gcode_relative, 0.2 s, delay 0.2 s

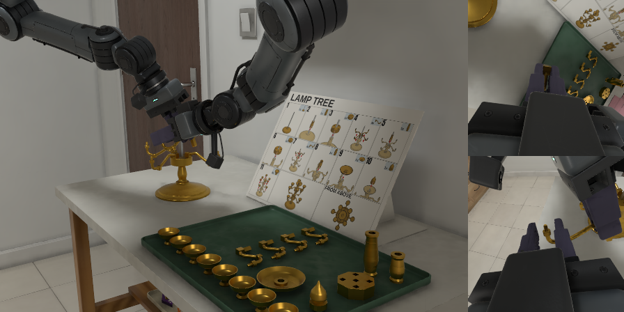R 219 15 211, -10 92 -38, 99 11 0, 27. L 304 29 201, 40 -31 -86, 11 -92 38, 11. Base. Camera -497 -855 450, 71 66 -25, 67 -74 -2

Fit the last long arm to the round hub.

T1 G91 G1 X1.3 Y-10.7 Z3.6
T2 G91 G1 X0.0 Y0.0 Z0.0 A0.0 B0.0 C0.0 S0.2
